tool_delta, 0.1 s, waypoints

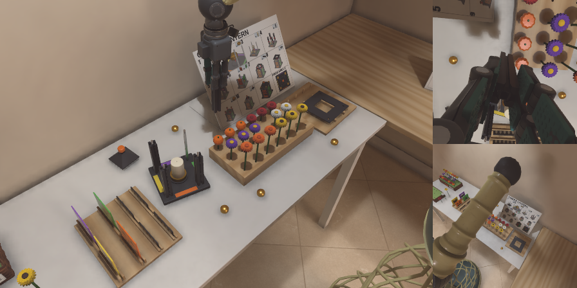R -2 594 821, 0 100 0, 49 0 -87, 21. Base. Camera 878, 0 73 69, 100 0 0

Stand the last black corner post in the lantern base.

R425512487500499505479 B500500500
